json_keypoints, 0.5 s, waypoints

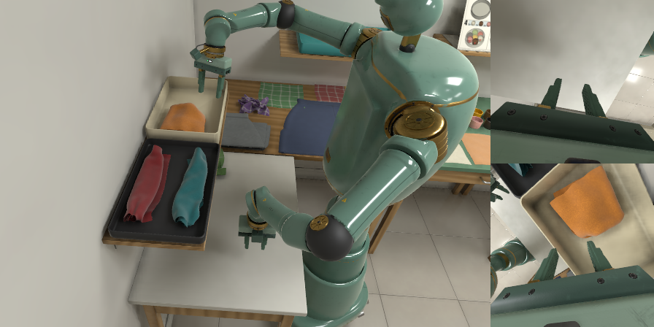R 551 -138 434, 10 19 -98, 92 -38 2, 56. L 368 235 113, 0 0 -100, -100 0 0, 41. Base. Camera 423 851 1028, -1 -74 -68, -100 -4 5
{"right": {"points": [539.0, -160.9, 551.5, 515.6, -123.4, 433.6, 585.6, -152.5, 434.9]}, "left": {"points": [368.5, 235.8, 233.2, 337.9, 235.2, 113.3, 398.4, 235.5, 113.2]}, "base": [0.0, 0.0, 0.000]}

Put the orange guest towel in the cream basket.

{"right": {"points": [571.3, -216.7, 547.0, 560.0, -141.7, 447.3, 606.6, -193.3, 429.1]}, "left": {"points": [368.4, 235.7, 233.1, 337.8, 235.1, 113.1, 398.4, 235.3, 113.0]}, "base": [0.2, 0.0, 0.000]}
